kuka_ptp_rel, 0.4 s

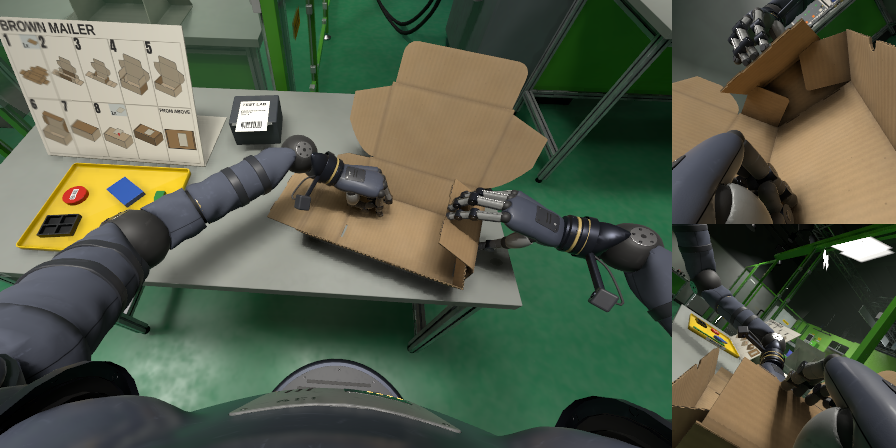R joints -12 58 -3 110 135 -51 -86, 410 -219 905, 24 64 -73, 26 68 69, 86, tips 15 -4 124, 21 96 126, 4 99 126, -13 95 122, -27 94 107. L joints 49 20 -65 76 104 -53 -68, 502 -66 813, -3 -38 -92, 9 92 -38, 0, tips 21 -44 80, 17 -51 125, 6 -44 74, -10 -40 66, -22 -39 60. Torso joints 678. Camera 116 5 1375, 53 3 -85, 6 -100 0

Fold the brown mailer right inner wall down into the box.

R: PTP_REL {A1 -0.02, A2 -0.60, A3 0.10, A4 -0.33, A5 0.33, A6 -0.36, A7 -0.75}
R: GRIP(49.1)
R: SET_thumb({thumb_x 0.5, thumb_y 29.1, thumb_z -0.5})
R: SET_index({index_x -0.9, index_y -13.6, index_z 0.6})
R: SET_middle({middle_x 0.1, middle_y -5.1, middle_z -0.3})
R: SET_ring({ring_x 0.0, ring_y -2.7, ring_z 0.1})
R: SET_little({little_x 0.3, little_y -2.7, little_z 0.8})
L: PTP_REL {A1 -0.02, A2 0.06, A3 0.01, A4 0.10, A5 0.00, A6 0.01, A7 0.02}
